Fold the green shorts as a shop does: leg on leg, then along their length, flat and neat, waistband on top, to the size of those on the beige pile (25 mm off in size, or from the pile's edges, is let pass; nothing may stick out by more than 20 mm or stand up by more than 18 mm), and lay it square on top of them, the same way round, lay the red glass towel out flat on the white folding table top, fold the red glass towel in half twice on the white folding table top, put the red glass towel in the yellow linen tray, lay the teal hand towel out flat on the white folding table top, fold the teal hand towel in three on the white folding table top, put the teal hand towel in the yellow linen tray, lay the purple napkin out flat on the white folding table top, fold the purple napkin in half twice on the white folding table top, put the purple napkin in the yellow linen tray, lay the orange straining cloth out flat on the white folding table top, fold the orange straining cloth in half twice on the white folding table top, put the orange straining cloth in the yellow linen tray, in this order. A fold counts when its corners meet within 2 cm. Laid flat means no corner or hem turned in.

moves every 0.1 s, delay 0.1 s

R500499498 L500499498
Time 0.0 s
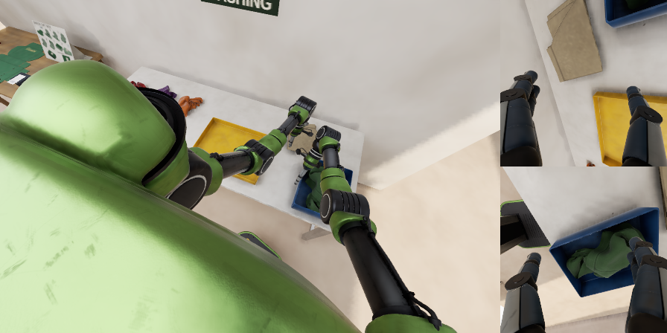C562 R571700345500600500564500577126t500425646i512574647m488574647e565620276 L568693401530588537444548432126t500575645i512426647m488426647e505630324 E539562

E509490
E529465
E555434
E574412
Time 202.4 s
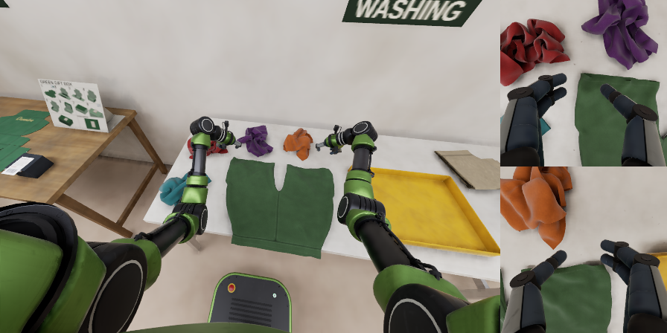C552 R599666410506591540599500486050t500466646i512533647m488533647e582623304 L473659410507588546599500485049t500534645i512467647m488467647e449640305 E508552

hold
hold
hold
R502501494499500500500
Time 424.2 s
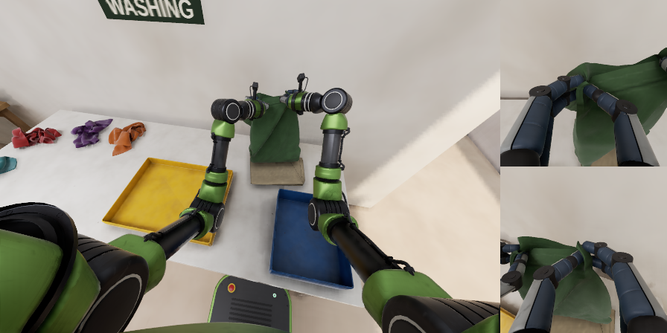C552 R544593415484535592598491520000t500497644i512507648m488513643e566630302 L513600415517535592597510478000t500507644i512491646m488491646e469638306 E508552

R502464516503501500500t500527482i500470483m500488495 L500464518503500500500t500475485i500520490m500520490
R501464517503500500500m500488495 L500465518503500500500t500473482i500522488m500522488
R502465518503500500500 L500465518503500500500
R502466519503500500500 L500466518503499499500
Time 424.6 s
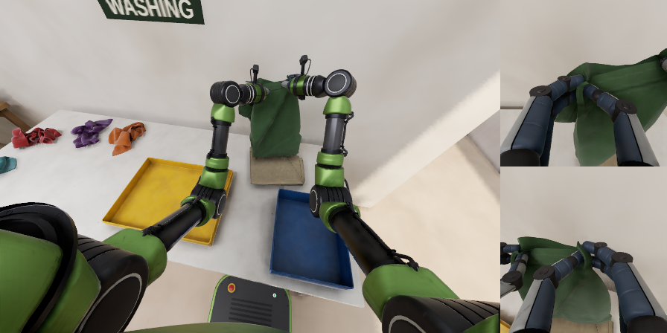C552 R545580422484531594598490520000t500497644i512507648m488512643e567622309 L514588422517532593597510479000t500506644i512492646m488492646e471630314 E508552

R502471517 L500471516
R502477513502500500500 L499478513
R501486507 L499487507501500500500
hold
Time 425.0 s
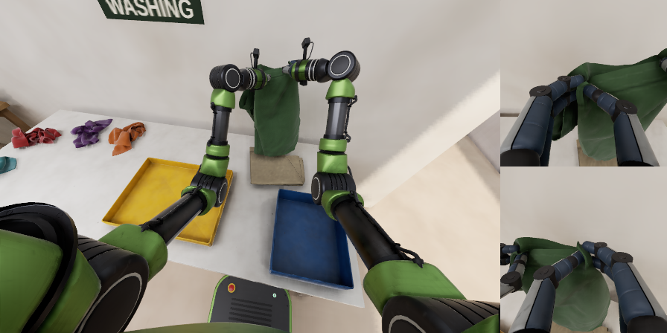C552 R545571428484529594598490519000t500497644i512507648m488512643e567613315 L514579428517530594597510479000t500506644i512492646m488492646e472623320 E508552

L499497499
hold
hold
hold
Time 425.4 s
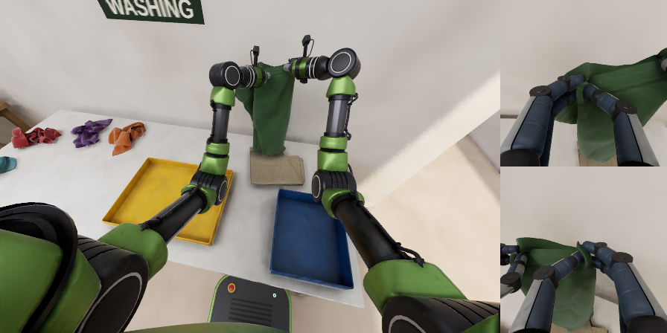C552 R545570428484529594598490519000t500497644i512507648m488512643e567611316 L514578428517530594597510479000t500506644i512492646m488492646e472622321 E508552

hold
hold
hold
hold
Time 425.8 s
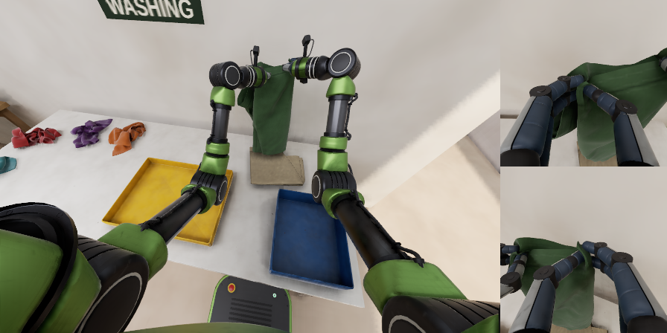C552 R545570428484529594598490519000t500497644i512507648m488512643e567611316 L514578429517530594597510479000t500506644i512492646m488492646e472622321 E508552

hold
hold
hold
hold
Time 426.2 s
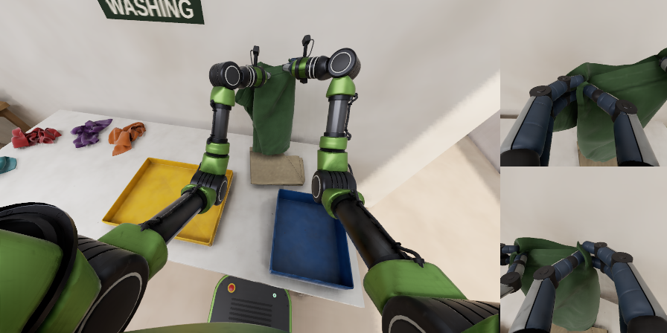C552 R545570428484529594598490519000t500497644i512507648m488512643e567611316 L514578429517530594597510479000t500506644i512492646m488492646e472622321 E508552

hold
hold
hold
hold
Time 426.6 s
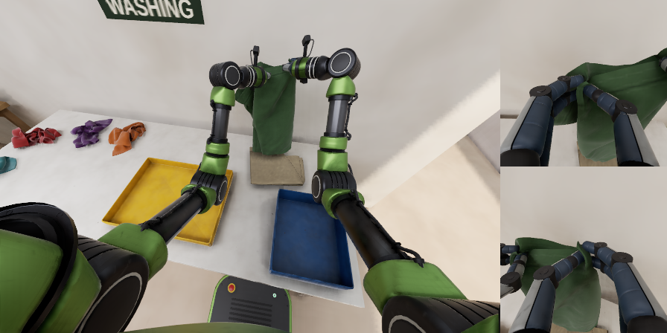C552 R545570428484529594598490519000t500497644i512507648m488512643e567611316 L514578429517530594597510479000t500506644i512492646m488492646e472622321 E508552

hold
hold
hold
hold
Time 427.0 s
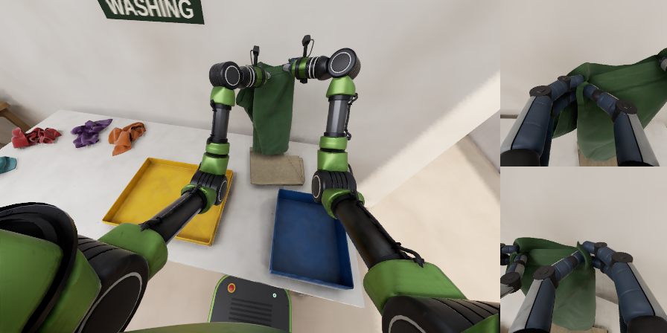C552 R545570428484529594598490519000t500497644i512507648m488512643e567611316 L514578429517530594597510479000t500506644i512492646m488492646e472622321 E508552

hold
hold
hold
hold
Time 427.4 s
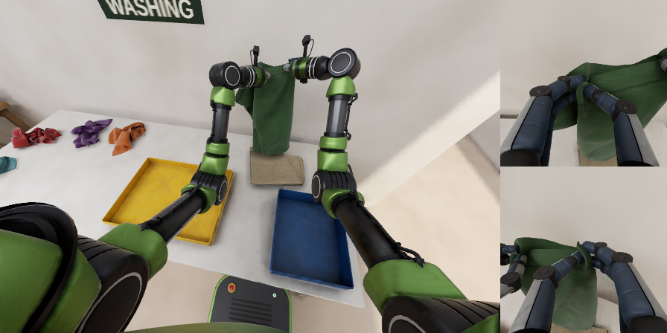C552 R545570428484529594598490519000t500497644i512507648m488512643e567611316 L514578429517530594597510479000t500506644i512492646m488492646e472622321 E508552

hold
hold
hold
hold
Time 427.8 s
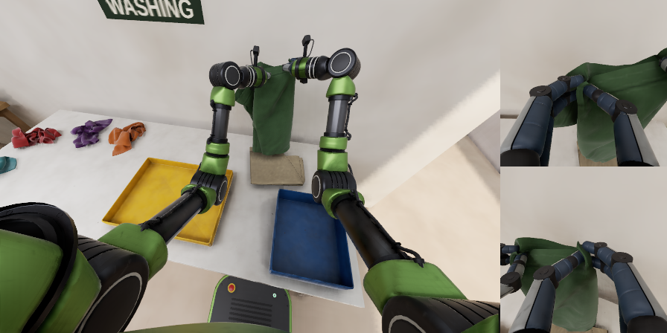C552 R545570428484529594598490519000t500497644i512507648m488512643e567611316 L514578429517530594597510479000t500506644i512492646m488492646e472622321 E508552

hold
hold
hold
hold
hold
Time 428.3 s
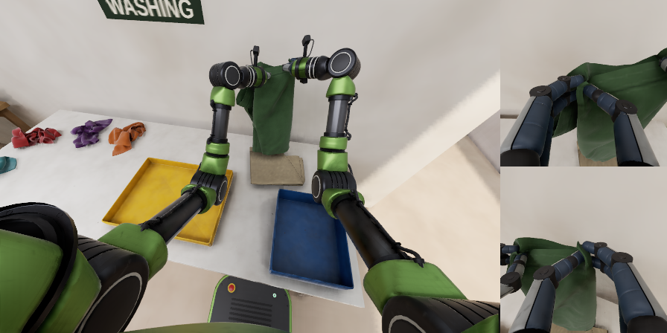C552 R545570428484529594598490519000t500497644i512507648m488512643e567611316 L514578429517530594597510479000t500506644i512492646m488492646e472622321 E508552

hold
hold
hold
hold
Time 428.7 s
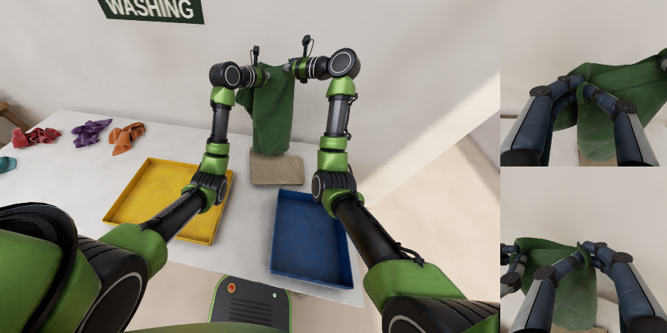C552 R545570428484529594598490519000t500497644i512507648m488512643e567611316 L514578429517530594597510479000t500506644i512492646m488492646e472622321 E508552

hold
hold
hold
hold
R501494497 L499494497
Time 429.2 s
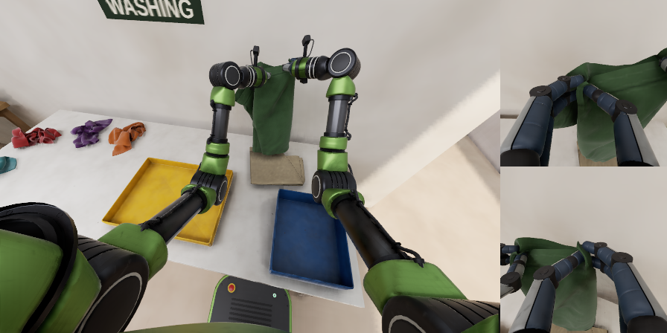C552 R545570428484529594598490519000t500497644i512507648m488512643e567611316 L514578429517530594597510479000t500506644i512492646m488492646e472622321 E508552

R500487496501500500500 L499486496501500500500
R500478493 L499475493502501500500
R500471489502499500500 L499468490
R500467484502499500500 L499464486503502499500
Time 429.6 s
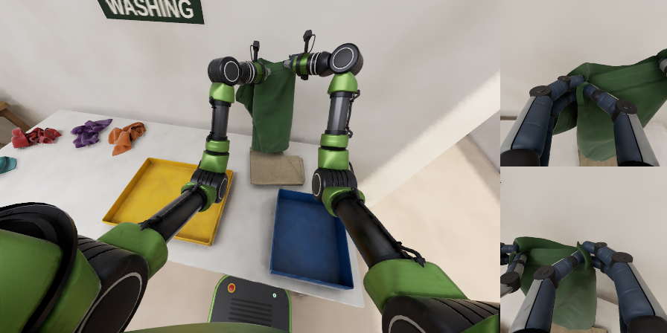C552 R545566427484528595598490519000t500498643i512507648m488512643e567610316 L514573427518528594597510479000t500506644i512492646m488492646e472620322 E508552

R500467480503500500500 L499464482503503499500
R500470475503502500500 L499468478503504499500
R499473470502504501500 L499472474502505499500
R498477466502505501500 L498477471502505500500
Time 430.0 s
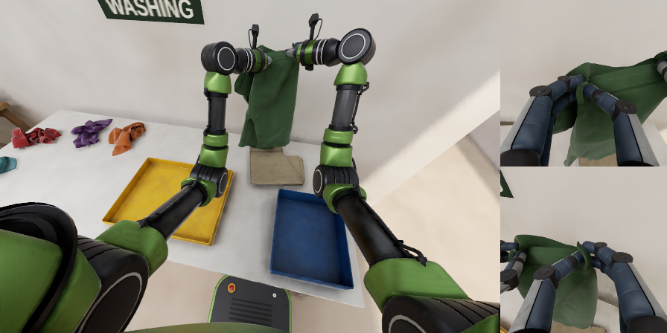C552 R545555421485525596598490518000t500498643i512507648m488512643e568607318 L514561422521525594596510476000t500506643i512492646m488492645e473616325 E508552

R498480464502505500500 L498480468502505500500
R497484463502504500500 L497483467502505500500
R497487461502504500500 L497486466502504499500
R497490460502504500500 L497489466502504499500
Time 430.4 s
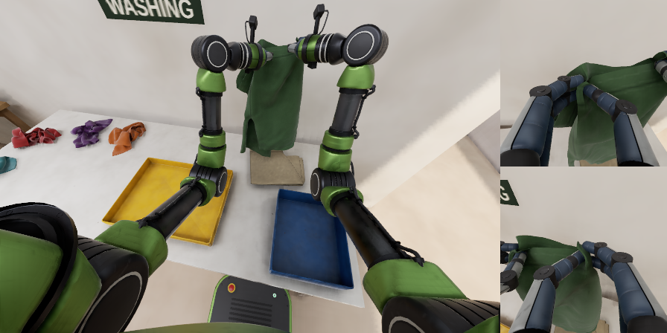C552 R544548409490523597599490513000t500498643i512507648m488512643e566610317 L513554411527523594595510470000t500506643i512492645m488492645e472616326 E508552

R498491461501504500500 L497492466501504499500
R499495466501504500500 L497495471501503500500
R499497474 L498497477501503500500
R499499484 L499499485
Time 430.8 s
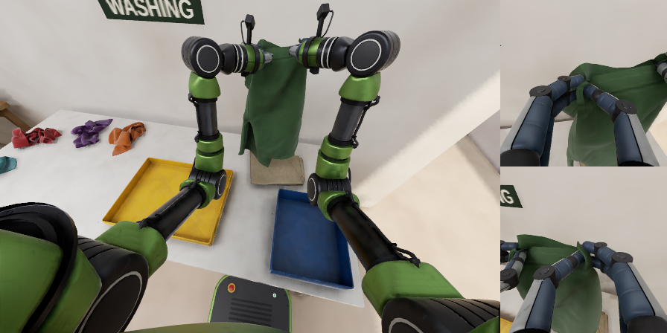C552 R544546396494521598599490508000t500498643i512507648m488512643e564613315 L513552401531521593594510466000t500506644i512492645m488492645e472618325 E508552

R500499492
hold
hold
hold
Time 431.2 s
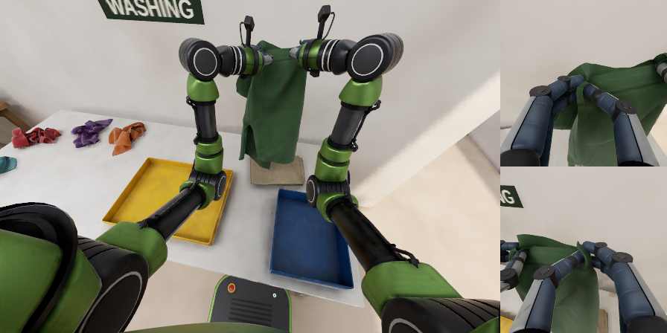C552 R544546394495521598599490507000t500498643i512507648m488512643e564615314 L513551399532521592593510465000t500506644i512492645m488492645e471619324 E508552

hold
hold
hold
hold
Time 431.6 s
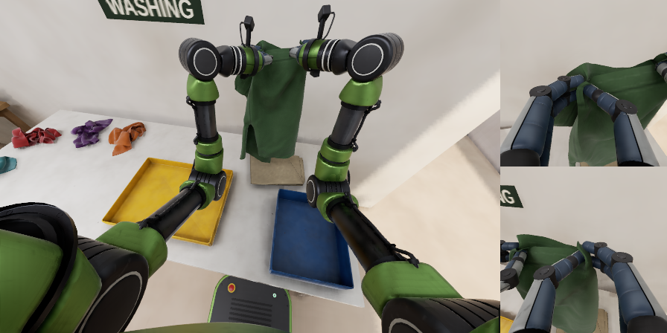C552 R544546394495521598599490507000t500498643i512507648m488512643e564614314 L513551399532521592593510465000t500506644i512492645m488492645e471619324 E508552

hold
hold
hold
hold
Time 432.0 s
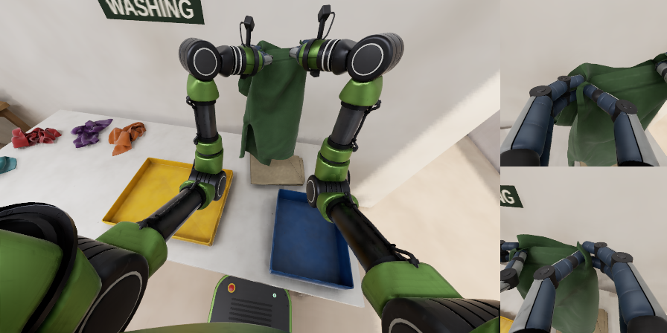C552 R544546394495521598599490507000t500498643i512507648m488512643e564614314 L513551399532521592593510465000t500506644i512492645m488492645e471619324 E508552

hold
hold
hold
hold
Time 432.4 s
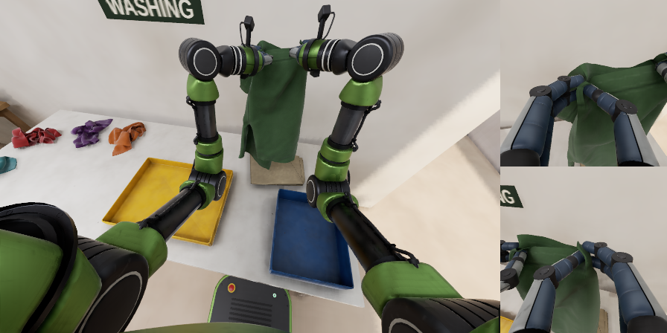C552 R544546394495521598599490507000t500498643i512507648m488512643e564614314 L513551399532521592593510465000t500506644i512492645m488492645e471619324 E508552

R500499499
hold
hold
hold
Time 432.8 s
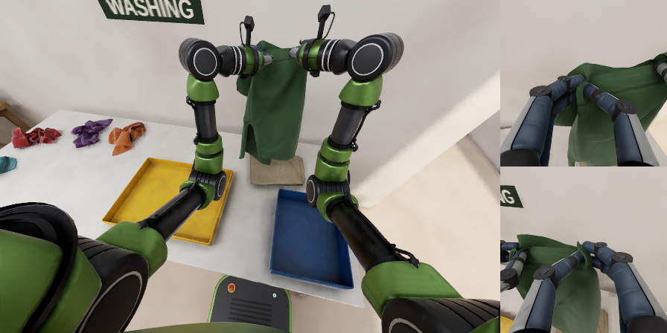C552 R544546394495521598599490507000t500498643i512507648m488512643e564614314 L513551399532521592593510465000t500506644i512492645m488492645e471619324 E508552

hold
hold
hold
hold
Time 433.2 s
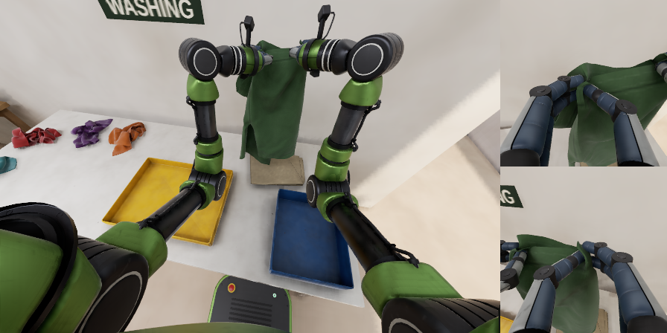C552 R544546394495521598599490507000t500498643i512507648m488512643e564614314 L513551399532521592593510465000t500506644i512492645m488492645e471619324 E508552

hold
hold
hold
hold
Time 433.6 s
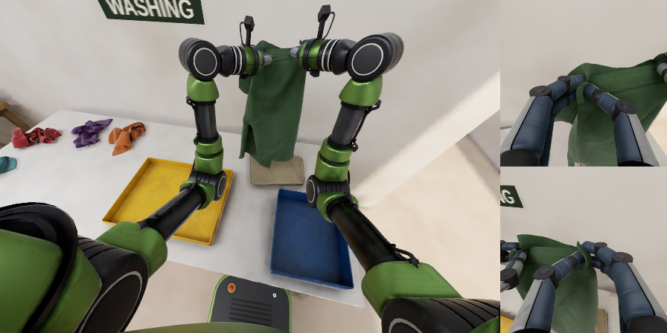C552 R544546394495521598599490507000t500498643i512507648m488512643e564614314 L513551399532521592593510465000t500506644i512492645m488492645e471619324 E508552

hold
hold
hold
B500502500
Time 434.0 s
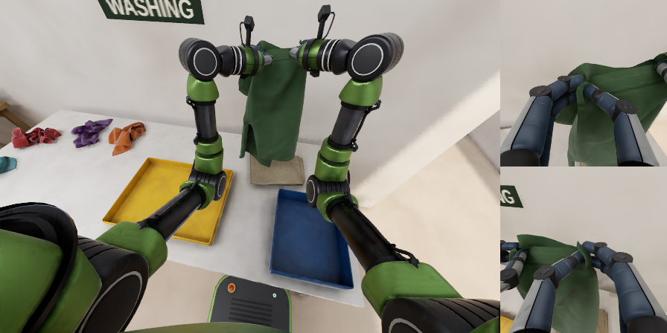C552 R544546394495521598599490507000t500498643i512507648m488512643e564614314 L513551399532521592593510465000t500506644i512492645m488492645e471619324 E508552

B499506500
B498511500
B497516500
B496521500
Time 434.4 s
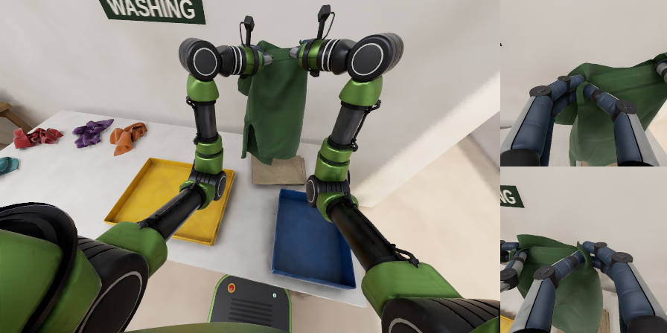C552 R536544392496521598599490506000t500498643i512507648m488512643e554612312 L505549397534521592593511464000t500506644i512492645m488492645e462617324 E508552

B495526500
B495530499
B494534499
B493539500
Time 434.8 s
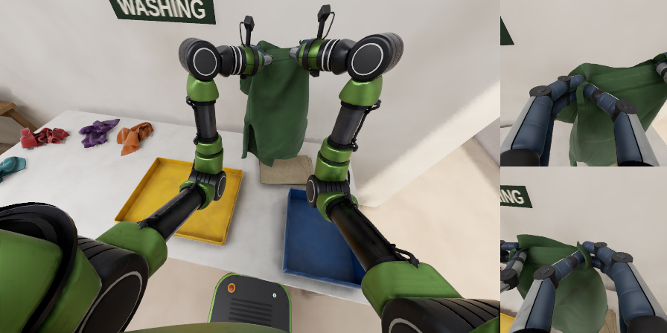C552 R536545392496521598599490506000t500498643i512507648m488512643e557614313 L505551397533521592593510464000t500506644i512492645m488492645e465618324 E508552

B493543500
B492547499
B491551499
B490555500
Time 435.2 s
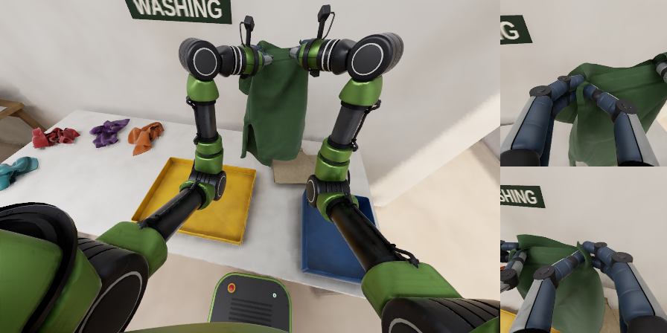C552 R533543391495521598599490507000t500498643i512507648m488512643e556612312 L502549396532521592593511465000t500506644i512492645m488492645e463616321 E508552

B490557500
B490560499
B489563499
B488566499
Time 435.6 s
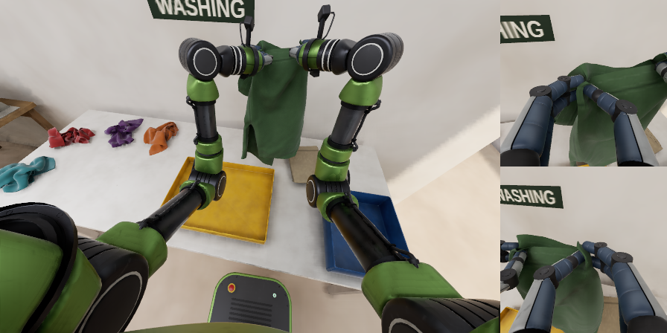C552 R537549395495521598599490507000t500498643i512507648m488512643e560617315 L506554400533521592593510465000t500506644i512492645m488492645e468622325 E508552

B488568499
B488570499
B488571500
B487572500
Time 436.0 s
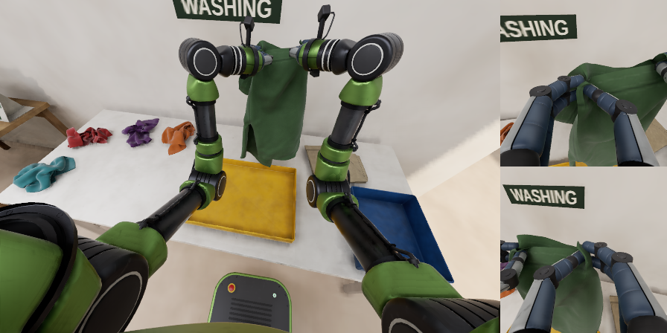C553 R534546393495521598599490507000t500498643i512507648m488512643e558614314 L503551398533521592593510465000t500506644i512492645m488492645e465619324 E508552

B487573499
B487574499
B487574499
B487574499
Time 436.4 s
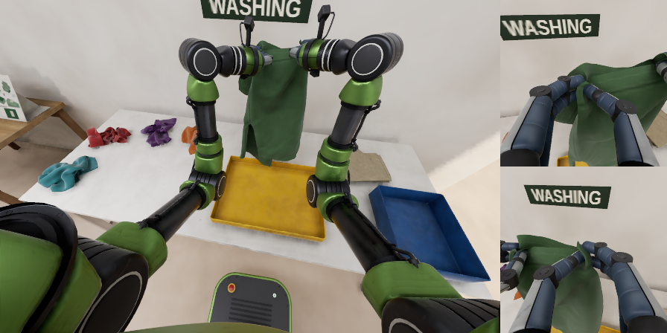C553 R535545395495521598599490507000t500498643i512507648m488512643e559613316 L504550400533521592593510465000t500506644i512492645m488492645e467618326 E508552

B487573499
B487572499
B488571499
B488570499
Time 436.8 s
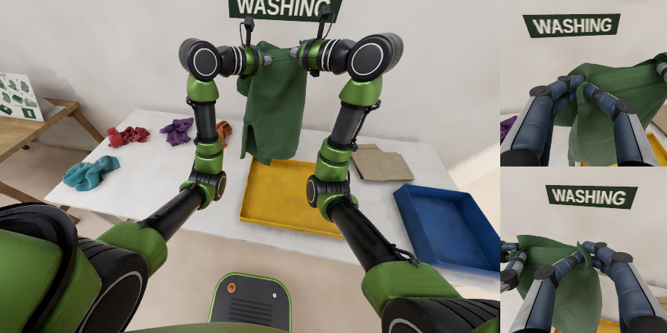C552 R537542392496521598599490507000t500498643i512507648m488512643e560611312 L506548397533521592593510464000t500506644i512492645m488492645e468615323 E508552

B488568500
B488566500
B489563499
B490561499
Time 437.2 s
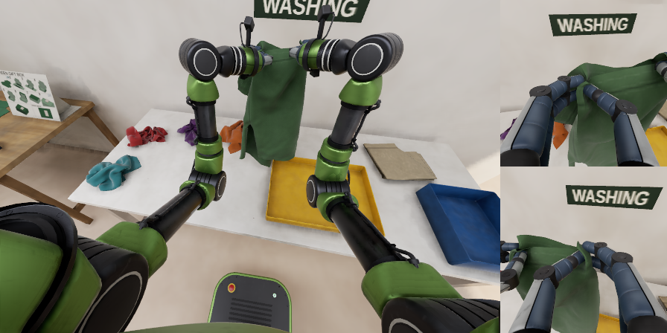C552 R535544394495521598599490507000t500498643i512507648m488512643e559613315 L504550399533521592593510465000t500506644i512492645m488492645e467618324 E508552

B490558500
B490554499
B491550499
B492547500
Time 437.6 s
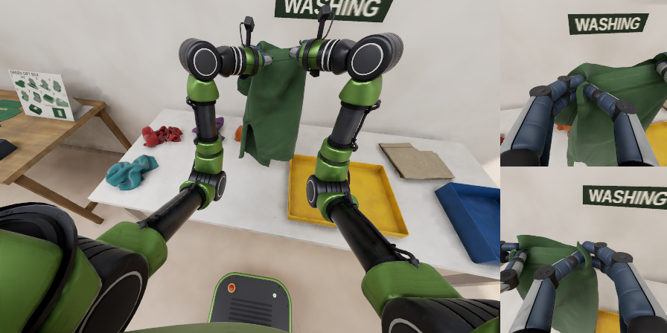C553 R538552395494521598599490508000t500498643i512507648m488512643e561620316 L507557400532521592593510465000t500506644i512492645m488492645e469625325 E508552

B493543500
B493539499
L501499499 B494535499
B495530500
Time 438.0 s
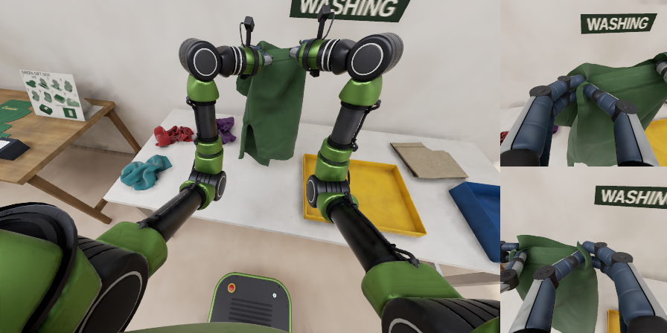C552 R536548394495521598599490507000t500498643i512507648m488512643e558616315 L505554399533521592593510465000t500506644i512492645m488492645e466621324 E508552

B496525500
B496521500
B497516500
B498511500
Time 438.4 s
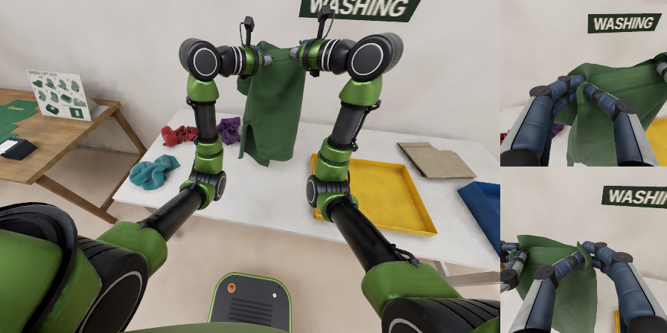C552 R540542391495521598599490507000t500498643i512507648m488512643e561611312 L509548396533521592593510465000t500506644i512492645m488492645e469615322 E508552

B499506500
hold
hold
R502499498
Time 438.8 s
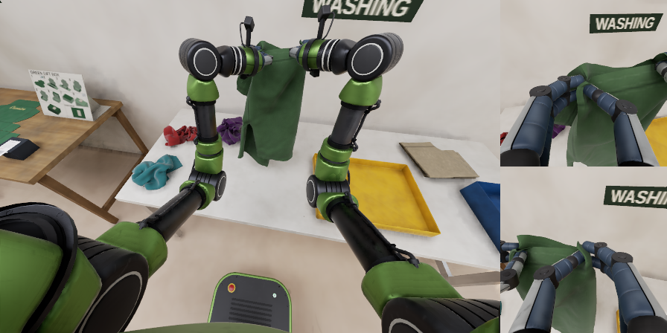C552 R537543390495521598599490507000t500498643i512507648m488512643e557612310 L506549395532521592593510465000t500506644i512492645m488492645e465616320 E508552

R500499498 L500499498
hold
hold
hold
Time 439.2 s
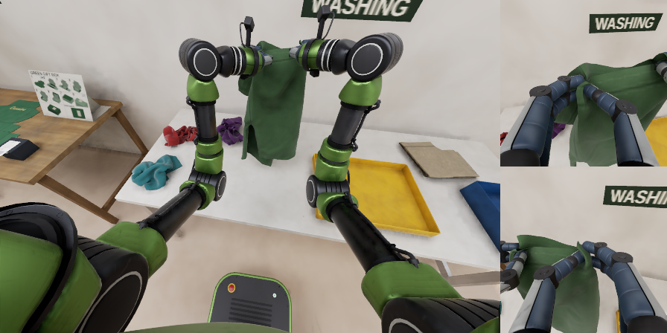C552 R538544396495521598599490507000t500498643i512507648m488512643e558613316 L507550400532521592593510465000t500506643i512492645m488492645e466618326 E508552

hold
hold
hold
hold
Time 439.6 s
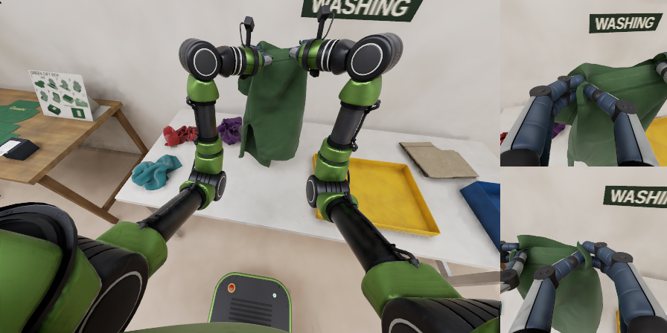C552 R538544396495521598599490507000t500498643i512507648m488512643e558613316 L507550400532521592593510465000t500506643i512492645m488492645e466618326 E508552

hold
hold
hold
hold
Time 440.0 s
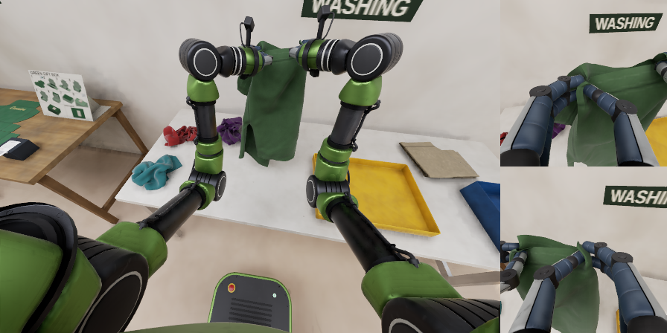C552 R538544396495521598599490507000t500498643i512507648m488512643e558613316 L507550400532521592593510465000t500506643i512492645m488492645e466618326 E508552

hold
hold
hold
hold
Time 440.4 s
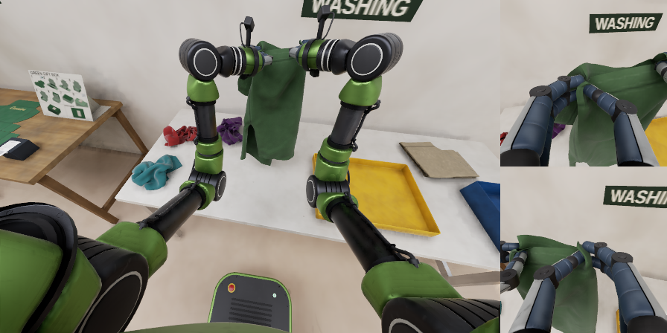C552 R538544396495521598599490507000t500498643i512507648m488512643e558613316 L507550400532521592593510465000t500506643i512492645m488492645e466618326 E508552

hold
hold
hold
hold
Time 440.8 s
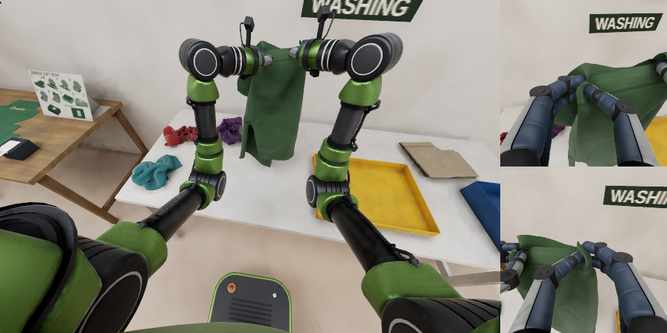C552 R538544396495521598599490507000t500498643i512507648m488512643e558613316 L507550400532521592593510465000t500506643i512492645m488492645e466618326 E508552

hold
hold
hold
hold
